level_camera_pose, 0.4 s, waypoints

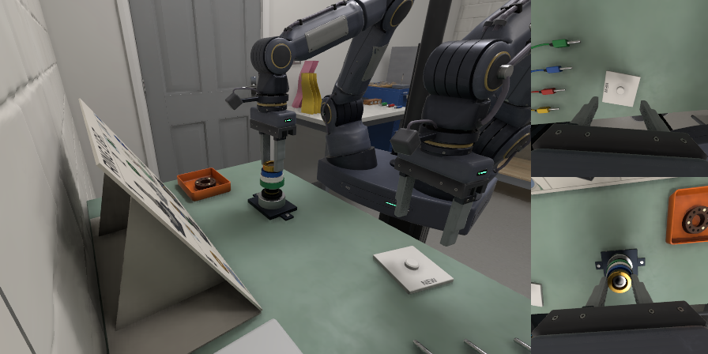R 14 228 587, 1 100 -1, -55 2 83, 41. L 249 243 366, 0 100 0, -38 0 92, 75. Base. Camera 1223, 0 41 91, 100 0 0
R504557397501600499445502583041 L562561341500600500462500592075 B500500500

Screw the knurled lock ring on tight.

R504557397501600499445501583062
